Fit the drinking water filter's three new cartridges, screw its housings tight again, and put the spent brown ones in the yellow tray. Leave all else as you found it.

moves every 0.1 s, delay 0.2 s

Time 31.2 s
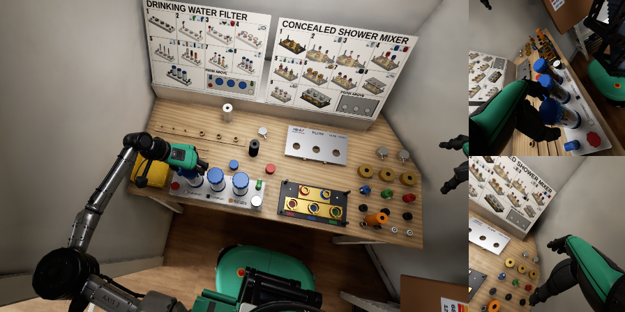C571 R628658299500600500524500597096t515488623i521606624m504606625r487607622l472604602e648603194 L461710311500600501404500529067t515494625i524412625m506413626r490460566l478461559e418647245

L500498500499560501500
L500499499499560502500e526497530
L500499499499550502500
L500499500499536501500
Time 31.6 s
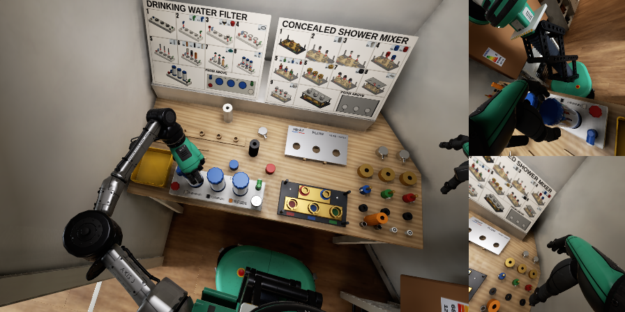C571 R628659299500600500524500597096t515488623i521606624m504606625r487607622l472604602e648604194 L462711311501600501472500596067t515494625i524412625m506413626r490460566l478461559e429646260

L500499500499520501500
L500499499499508501500
hold
hold
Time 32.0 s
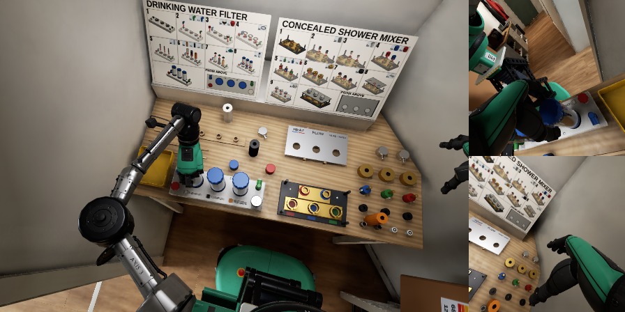C571 R628659299500600500524500597096t515488623i521606624m504606625r487607622l472604602e648604194 L462710311500600500507500600067t515494625i524412625m506413626r490460566l478461559e432646263

L500500501500499500500t500499500i500501500m500502500
L500500500500498500500t500493500i500507500m500507500
L500500500500495500500t500489500i500512500m500512500
L500499500500491500500t500489500i500512500m500512500
